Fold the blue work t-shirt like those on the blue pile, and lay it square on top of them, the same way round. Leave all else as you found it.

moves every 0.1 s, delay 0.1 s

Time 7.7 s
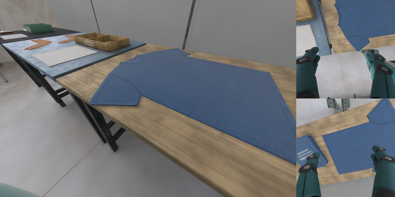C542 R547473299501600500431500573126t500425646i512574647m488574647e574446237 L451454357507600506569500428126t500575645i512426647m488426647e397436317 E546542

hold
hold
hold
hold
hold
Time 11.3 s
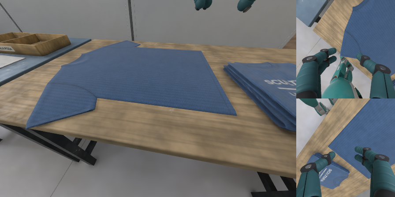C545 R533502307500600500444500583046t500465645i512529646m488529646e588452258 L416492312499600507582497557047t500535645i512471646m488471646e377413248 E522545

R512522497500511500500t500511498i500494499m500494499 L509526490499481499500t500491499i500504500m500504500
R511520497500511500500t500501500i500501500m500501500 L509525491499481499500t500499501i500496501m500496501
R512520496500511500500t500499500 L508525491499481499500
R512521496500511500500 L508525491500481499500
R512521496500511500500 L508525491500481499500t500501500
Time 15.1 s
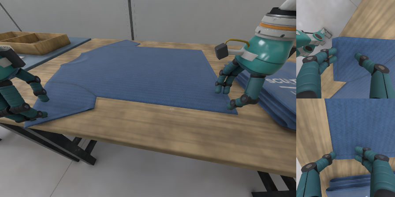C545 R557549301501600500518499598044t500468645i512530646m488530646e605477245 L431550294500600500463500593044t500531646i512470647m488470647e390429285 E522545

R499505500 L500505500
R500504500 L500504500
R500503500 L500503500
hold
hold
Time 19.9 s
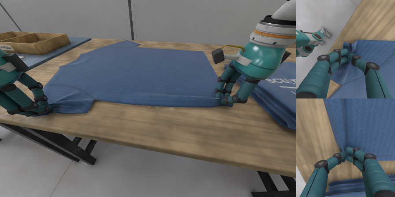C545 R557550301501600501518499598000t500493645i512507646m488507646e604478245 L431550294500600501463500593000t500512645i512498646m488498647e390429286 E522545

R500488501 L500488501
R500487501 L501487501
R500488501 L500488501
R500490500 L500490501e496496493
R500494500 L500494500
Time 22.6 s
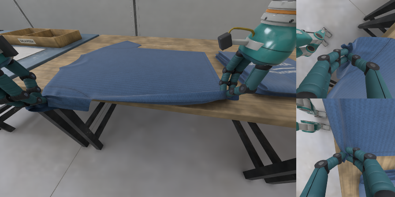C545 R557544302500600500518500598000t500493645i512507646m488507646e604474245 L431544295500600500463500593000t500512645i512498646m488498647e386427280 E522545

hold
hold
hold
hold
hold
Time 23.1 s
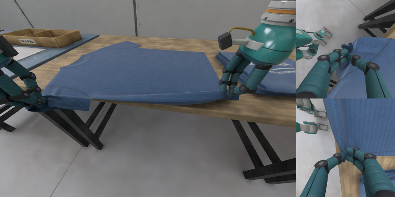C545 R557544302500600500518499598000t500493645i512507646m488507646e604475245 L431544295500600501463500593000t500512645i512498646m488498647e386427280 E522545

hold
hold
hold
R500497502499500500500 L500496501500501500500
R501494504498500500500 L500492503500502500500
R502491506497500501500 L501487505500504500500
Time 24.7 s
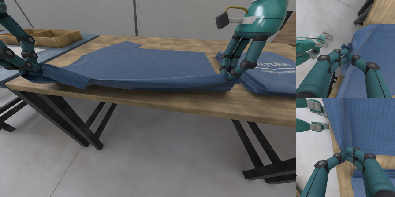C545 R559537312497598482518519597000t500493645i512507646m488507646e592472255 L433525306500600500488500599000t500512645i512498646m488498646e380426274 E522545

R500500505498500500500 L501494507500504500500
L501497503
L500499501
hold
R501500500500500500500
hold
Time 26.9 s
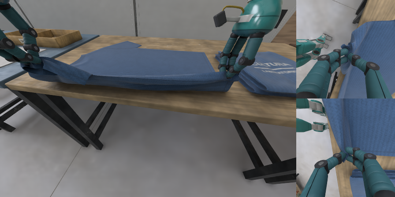C545 R559536313496598480517520596000t500493645i512507646m488507646e590472257 L434524309500600500491500600000t500512645i512498646m488498646e381425274 E522545

R500500497 B504501500
R499500496 B505501500
R499500494 B506501500
R499500493 B506502500
R499500492 B507502500
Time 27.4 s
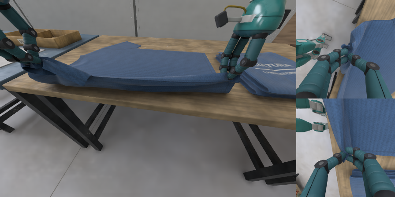C545 R559536311497598480517520596000t500493645i512507646m488507646e593472255 L434524309500600500491500600000t500512645i512498646m488498646e381425274 E522545

R498500491 B509502500
R498500491 B510502500
R499501490 B511502500
R499500489 B511502500
R498500488 B512503500
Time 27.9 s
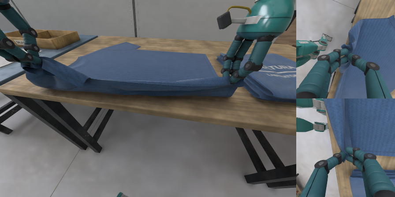C545 R558537305497598480518520596000t500493645i512507646m488507646e597472253 L434524309500600500491500600000t500512645i512498646m488498646e381425274 E522545

R498500487 B513503500
R498500487e508497494 B514503499
R498500486 B514503499
R498500485 B514503500
R497500484 B515503500
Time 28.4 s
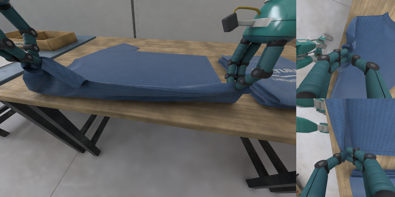C545 R557536298497598480517520596000t500493645i512507646m488507646e601472249 L434524309500600500491500600000t500512645i512498646m488498646e381425274 E522545

R497500484 B516503500
R497500485 B516504500
R497500484 B517504500
R497500484 B517504500
R497500483 B517504500
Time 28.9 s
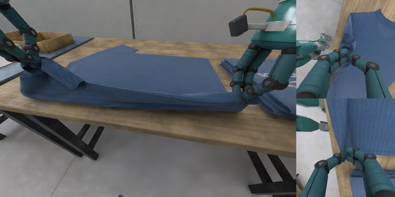C545 R555536290497598480517520596000t500493645i512507646m488507646e606472245 L434524309500600500491500600000t500512645i512498646m488498646e381425275 E522545

R498500483 B517503500
R498500483 B517503499
R498500483 B517504499
R497500483 B517504500
R497500484499500500500 B517504500
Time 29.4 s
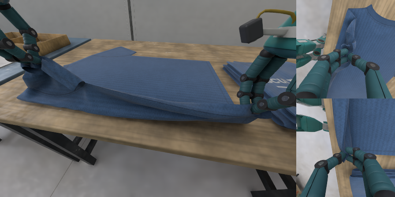C545 R553536281496598480517520596000t500493645i512507646m488507646e609472241 L434524309500600500491500600000t500512645i512498646m488498646e381425275 E522545

R498500484 B516504500
R498500484 B516503500
R497500484 B516503500
R498500485e505496494 B515503500
R498500486 B514503500
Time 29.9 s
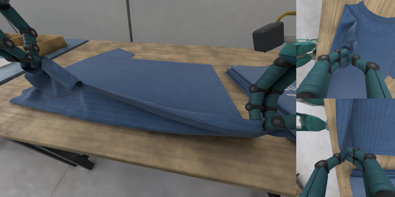C545 R552537272496598480517521596000t500493645i512507646m488507646e612472238 L434524309500600500491500600000t500512645i512498646m488498646e381425275 E522545

R497499486 B514503500
R497500486 B514503500
R498500488 B513503500
R498500489 B512503500
R498500488 B511503499
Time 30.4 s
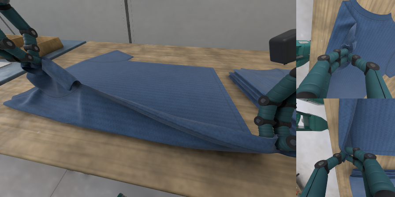C545 R550536265496598479517521596000t500493645i512507646m488507646e614472235 L434524309500600500491500600000t500512645i512498646m488498646e381425274 E522545

R498500489 B510502499
R499500491 B509502500
R499500491 B509502500
R499500492 B508502500
R499500494 B506501500
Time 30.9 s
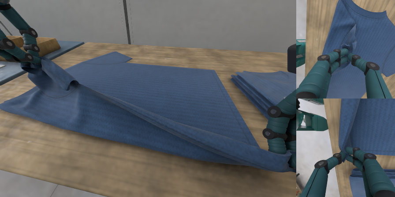C545 R550536260496598479517521596000t500493645i512507646m488507646e615472233 L434524309500600500492500600000t500512645i512498646m488498646e381425274 E522545

R499500495 B505501500
R499500495 B505501500
R499500496
R500500498 B502500500
hold
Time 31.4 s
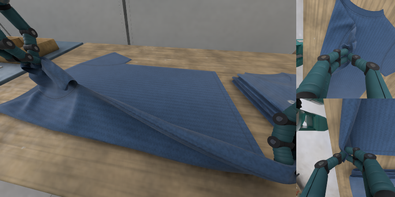C545 R549537257496598479517521596000t500493645i512507646m488507646e615472231 L434524309500600500492500600000t500512645i512498646m488498647e381425274 E522545

hold
hold
hold
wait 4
R500500501499500500500 L499501499499501500500
R500500503498500500500 L499502498499503500500
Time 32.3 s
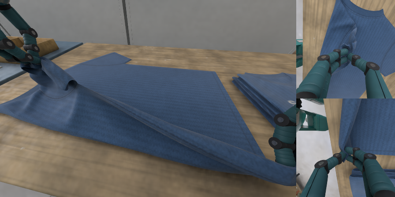C545 R549536257496598479518522596000t500493645i512507646m488507646e615472232 L434524308500600499492501600000t500512645i512498646m488498647e381425274 E522545

R501501504496500501500 L498504496498505500500
R501502506494499501500 L498506495497507500500
R501503507492499501500 L498508495496509500500
R501504508492500501500 L498509496496509500500
R501505508492500501500 L499510497496509500500
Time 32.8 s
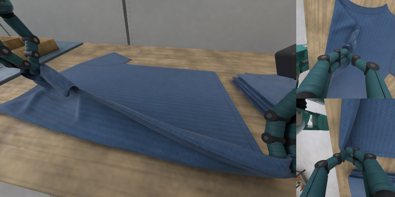C545 R550538260495595468517533593000t500493645i512507646m488507646e613474235 L432527306499600494505506600000t500512645i512498646m488498646e382425275 E522545

R501505507492500501500 L499510498495510500500
R501505507492500501500 L499510499494510500500
R502506508492500501500 L500510501495509500500
R501507508492500502500 L500510502495508499500
R501507507492500501500 L500509502494508499500
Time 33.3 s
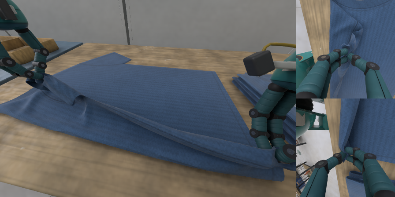C545 R550541264492588454515547587000t500493645i512506646m488507646e608477240 L432533305498599484522516596000t500512645i512498646m488498647e389425281 E522545

R501507506492500501500 L499509502494508499500
R501506505493500501500 L499508502495507500500
R501505504495500501500 L500506502497505500500
R501504503497499501500 L501504502498504500500
hold
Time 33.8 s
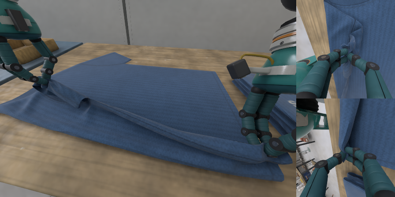C545 R551543266491583444514556581000t500493645i512506646m488507646e604480243 L432536306496597477533523592000t500511645i512498646m488498647e393427285 E522545

L500501500
hold
hold
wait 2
L499500500
hold
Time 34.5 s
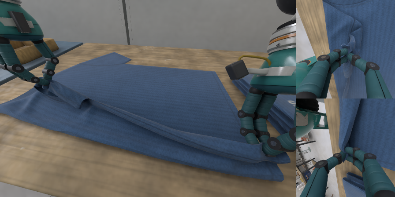C545 R551544267491582444514557581000t500493645i512506646m488507646e604481244 L432537306496597477533523591000t500511645i512498646m488498647e394427286 E522545

hold
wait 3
L500498499499500500500
R500499499 L500494498499499500500
R500498498 L500489496499498501500
R500498498 L500486494499497501500
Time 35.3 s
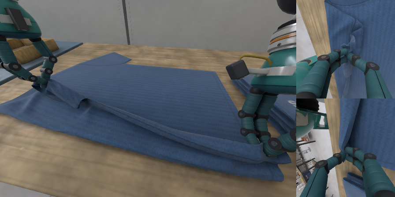C545 R551543266491582444514557581000t500493645i512506646m488507646e604480243 L432534305495597476532525591000t500511645i512498646m488498647e393426285 E522545

R500497497 L500483493498496501500
R499497497 L499481491498496501500
R499496497 L499480489498496502500
R499496497 L499480488497496502500
R500497496 L499481488497496502500
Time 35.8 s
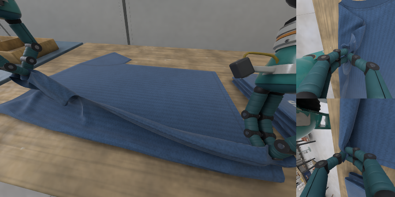C545 R550542265491582444514557581000t500493645i512506646m488507646e605480243 L432525301495596473526527593000t500511645i512498646m488498647e388425280 E522545

R499498496499500500500 L498482487497496502500
R499498497 L498483486497497502500
R499498497 L498484486497498501500e485508490
R500497496 L498484484496498501500e484511490
R500498496 L498484482496499501500
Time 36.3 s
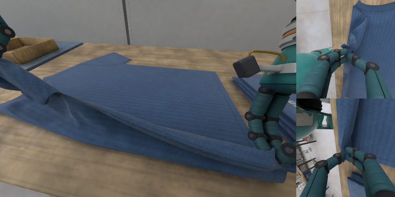C545 R550540263491582443514557581000t500493645i512506646m488507646e606479242 L430515293494594467519533592000t500511645i512498646m488498647e379428273 E522545

R499498496 L498486481496499501500
R499498495 L497489479496499502500
R499498495 L497492478495499502500
R500498495 L496496479495499501500
R500498496 L496498479495498501500
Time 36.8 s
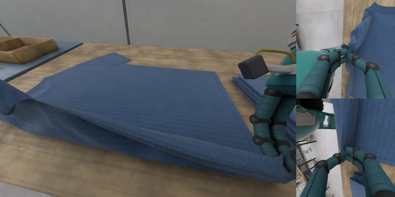C545 R550539260491582443514557581000t500493645i512506646m488507646e607479241 L429510281493591460516541590000t500511645i512498646m488498647e370437269 E522545

R499498497 L497500480496498502500
R499498497 L498501482496498502500
R500499497 L498501485497499501500
R500500498 L498501488497499501500
R500500498 L498501491
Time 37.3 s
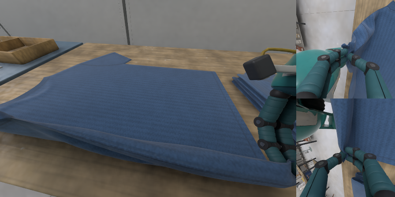C545 R549538259491582443514557581000t500493645i512506646m488507646e608478240 L427510273492589455513546588000t500511645i512498646m488498647e366445267 E522545

hold
hold
hold
hold
hold
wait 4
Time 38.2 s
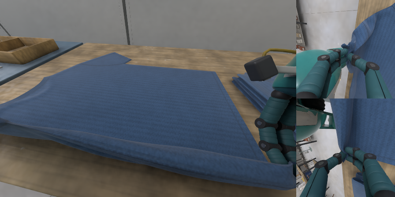C545 R549538258491582443514557581000t500493645i512506646m488507646e608479240 L427510271492588454512547588000t500511645i512498646m488498647e365447267 E522545

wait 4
Le498508501
hold
Le497513502
R500500501 L500502501
L500506502
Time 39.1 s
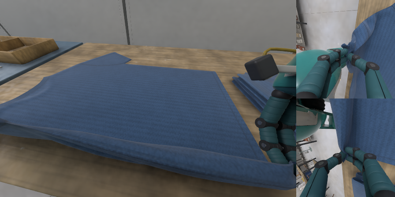C545 R549538258491582443514557581000t500493645i512506646m488507646e608478240 L427510271492588454512547588000t500511645i512498646m488498647e364451267 E522545

R500503501 L501510503500501500500
R501503502 L502513505500502499500
R501504502 L501515507e504494507
R500504502 L501515509500501499500
R499504502 L502516510500502498500
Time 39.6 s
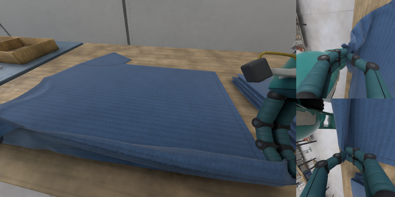C545 R550540259490582443514558581000t500493645i512506646m488507646e607479241 L427517274492588454515547587000t500511645i512498646m488498647e366450270 E522545

R500503504499500500500 L501517513500503498500
R501505504 L502518515500503498500
R502505504 L503517518500504498500
R502504503 L502516519500504499500
R502504504 L502516519500504499500
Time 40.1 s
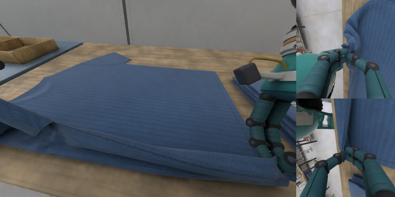C545 R550542261490581442514558580000t500493645i512506646m488507646e606481241 L429526283492588454522547586000t500511645i512498646m488498647e367467276 E522545

R501504504499500500500 L502516519500503498500
R501503504 L503516520500504498500e508514510
R501503504 L503517520500504498500e509510511
R501503504 L503516521500504498500e509511511
R501504504499500500500 L503516521500504498500e509510511
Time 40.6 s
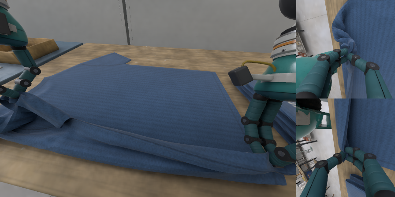C545 R551544263490581442514559579000t500493645i512506646m488507646e605482242 L430535294492588453529547583000t500511645i512498646m488498647e372476281 E522545

R501503505 L503514522501504498500e510507511
R501503506499500500500 L502513522501504498500e510508510
R501504505 L503514522500505497500e511511510
R500504505 L503513522499505497500e512508512
R501502506500500500500 L503510522500506497500e512503512
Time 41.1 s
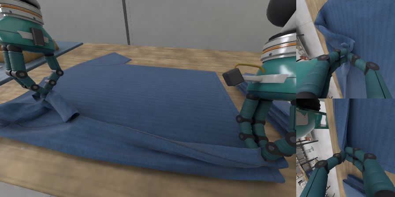C545 R551546266490580440514561578000t500493645i512506646m488507646e603483244 L432543305492588453538546580000t500511645i512498646m488498647e378481287 E522545

R501503505 L503509520500506497500e511505511
R501502504 L503507518500505497500e510506508
R500502503499500500500 L502506514500504498500
R501500503 L502502511501504499500
L501503507500503499500e504499505
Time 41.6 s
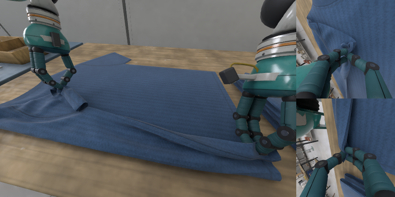C545 R551547268490579440514561578000t500493645i512506646m488507646e601483245 L433546314492588454546544577000t500511645i512498646m488498647e382483291 E522545

hold
hold
R500499501
hold
hold
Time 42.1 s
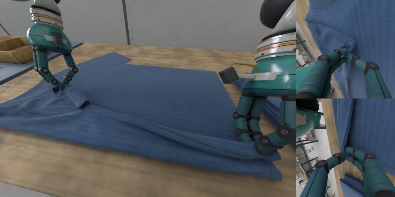C545 R552547268490579439514561578000t500493645i512506646m488507646e601483246 L433546315492588454548544576000t500511645i512498646m488498647e383482292 E522545

hold
hold
R500500501504500500500t500520489i500486493m500485493 L501500501502500500500t500480489i500513492m500515491
R500500502508500499500t500507495i500497497m500496497 L501500503505500499500t500491495i500502497m500503496
R500500503509500498500t500490499i500511500m500511500 L501500504506500499500t500507499i500485500m500486499
R501500503509500498500t500481500i500518501m500518500 L501501503506500499500t500515501i500482501m500480500
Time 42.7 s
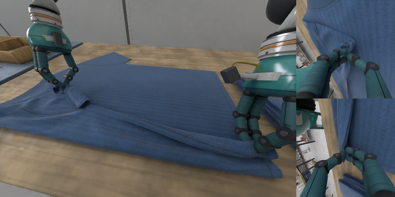C545 R552547269492584447515554583000t500492644i512508645m488508646e603482244 L434546316493591459549539578000t500511644i512494645m488495646e382481292 E522545

R501500503509500499500t500479501i500519501m500520501e507492494 L501501503506500499500t500517501i500478501m500478500
R500500503509500499500t500486501i500512501m500512501 L501500503506500499500t500511501i500486501m500485501
R500499503510500499500t500495500i500505500 L501500503506500499500i500493500m500493500
R500500502509500499500i500501500 L501501503505500499500
Rt500501500
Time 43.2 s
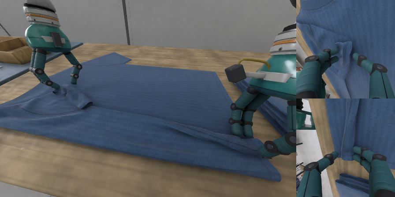C545 R552547271494592462516539591035t500473645i512525646m488526647e607479241 L434547318494595469549530582035t500527645i512475647m488474646e380480290 E522545

hold
hold
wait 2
R499500500
hold
hold
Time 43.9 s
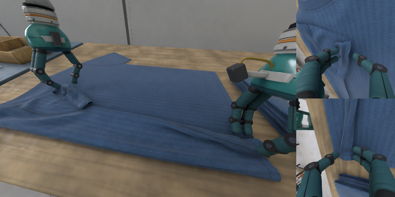C545 R552547271494593463516538591035t500474645i512525646m488526647e607479241 L434547318495595469549529582035t500527645i512475646m488474646e380480290 E522545

hold
R500500497506500499500 L498499493506501499500
R499499494512500498500 L497497485511502499500
R499498492514500498500 L497496482512502498500
R499498493514500498500 L498498484512502498500
R499499495514500498500 L498499487512502498500
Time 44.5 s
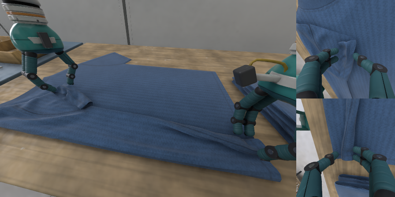C545 R552547269497598478517522596035t500474645i512525646m488526647e612477236 L433546313496599484552516584035t500527645i512475646m488474646e373473283 E522545

R499500496514500498500 L499500490511502498500
R500501495514500498500 L501502493511502496500
R500503496514500497500 L502504495511502494500
R499505497513500497500 L501507496510501494500
R499506498512500498500 L502510498509501494500
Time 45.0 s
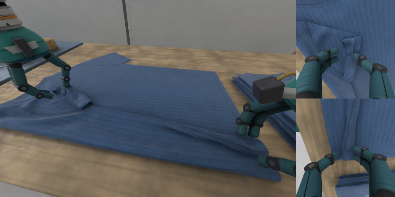C545 R551548268501600505517495598035t500474645i512525646m488526647e615478230 L434547309503600505555494583035t500527645i512475646m488474646e367464276 E522545

R501505503508500499500 L504508504506501496500
R502504509 L507504509
R502503513 L508501513
R502502513 L508501514
R502501512e498496505 L509501513
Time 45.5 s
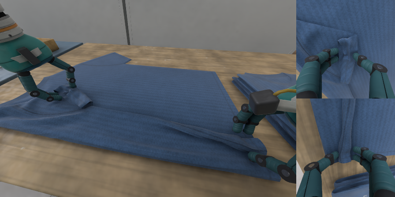C545 R552550272503599514517486598035t500474645i512525646m488526647e615479229 L437550313508599512556486582035t500527645i512475646m488474646e368469277 E522545

R503501512 L509501512
R503501513 L508501512
R502501513 L508501513
R502500513 L509500513
R502500512 L509499513
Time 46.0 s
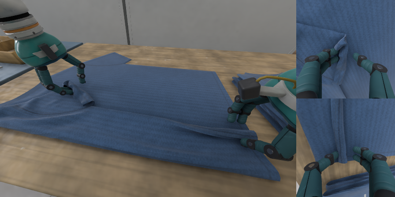C545 R553551278503599514517486598035t500474645i512525646m488526647e614478232 L441550320507599511556486582035t500527645i512475646m488474646e372476281 E522545

R502500512 L509499512
R502499512 L509499513
R502499512 L508499513
R502499512 L508500513
R502500512 L508500513
